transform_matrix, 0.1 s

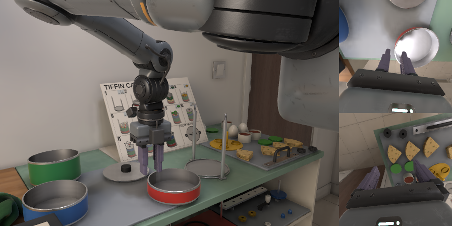R 481 -619 152, 0 1 -100, 0 100 1, 94. L 459 86 98, 0 0 -100, -16 -99 0, 30. Base. Camera -148 489 414, 77 -59 -23, -60 -80 1
right matrix: -1.000 0.004 0.001 0.481 0.004 1.000 0.005 -0.619 -0.001 0.005 -1.000 0.152; gripper: 0.094
left matrix: 0.988 -0.156 0.002 0.459 -0.156 -0.988 0.000 0.086 0.002 -0.001 -1.000 0.098; gripper: 0.030
base: 0.000 0.000 0.000

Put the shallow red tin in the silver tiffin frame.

right matrix: -1.000 0.004 0.001 0.481 0.004 1.000 0.005 -0.619 -0.001 0.005 -1.000 0.151
left matrix: 0.989 -0.148 -0.002 0.459 -0.148 -0.989 0.001 0.086 -0.002 -0.001 -1.000 0.096
